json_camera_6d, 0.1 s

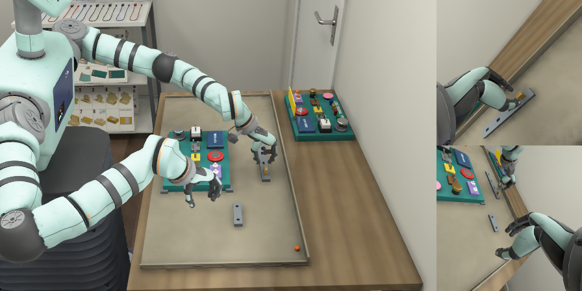R -38 125 1055, 1 81 59, 84 -33 43, 39, tips 12 14 105, 18 65 106, 4 65 105. L 132 43 1300, 0 81 59, -100 1 -2, 10, tips 13 -23 104, 13 -56 106, 6 -37 62. Base. Camera 1670, -1 -81 -59
{"right": {"position": [-0.038, 0.125, 1.055], "rotation": [-0.539, -0.489, 0.686, 0.842, -0.326, 0.429], "gripper": 0.039, "thumb": [0.012, 0.014, 0.105], "index": [0.018, 0.065, 0.106], "middle": [0.004, 0.065, 0.105]}, "left": {"position": [0.132, 0.043, 1.300], "rotation": [0.023, 0.591, -0.806, -1.000, 0.012, -0.020], "gripper": 0.010, "thumb": [0.013, -0.023, 0.104], "index": [0.013, -0.056, 0.106], "middle": [0.006, -0.037, 0.062]}, "base": [0.000, 0.000, 0.000]}

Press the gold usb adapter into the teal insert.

{"right": {"position": [-0.038, 0.125, 1.056], "rotation": [-0.539, -0.489, 0.686, 0.842, -0.326, 0.429], "gripper": 0.039, "thumb": [0.012, 0.014, 0.105], "index": [0.018, 0.065, 0.106], "middle": [0.004, 0.064, 0.105]}, "left": {"position": [0.140, 0.049, 1.302], "rotation": [0.021, 0.588, -0.809, -1.000, 0.020, -0.011], "gripper": 0.010, "thumb": [0.013, -0.023, 0.105], "index": [0.013, -0.056, 0.106], "middle": [0.006, -0.037, 0.062]}, "base": [0.000, 0.000, 0.000]}
